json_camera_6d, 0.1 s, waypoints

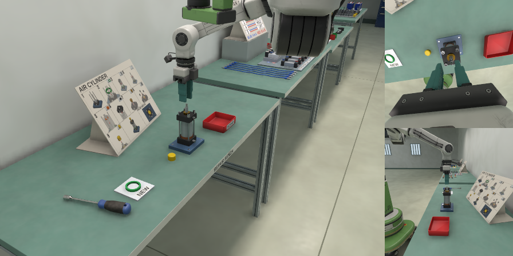R -25 -118 1274, 0 89 45, 51 -39 77, 30. Base. Camera 684, 1 -89 -45
{"arm": {"position": [-0.025, -0.118, 1.274], "rotation": [-0.861, -0.233, 0.453, 0.509, -0.387, 0.769], "gripper": 0.030}, "base": [0.000, 0.000, 0.000]}

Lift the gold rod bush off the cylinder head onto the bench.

{"arm": {"position": [-0.022, -0.120, 1.280], "rotation": [-0.860, -0.233, 0.454, 0.510, -0.387, 0.768], "gripper": 0.030}, "base": [0.000, 0.000, 0.000]}
